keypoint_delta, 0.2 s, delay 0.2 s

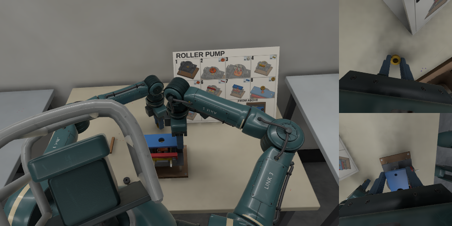R -14 672 559, 0 100 0, 0 0 -100, 56. L -102 793 744, 0 100 0, 50 0 -87, 25. Base. Camera 814, -5 70 71, 100 7 0

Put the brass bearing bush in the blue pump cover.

R500508501501500489500500509 L500500500488500521512500479 B500500500
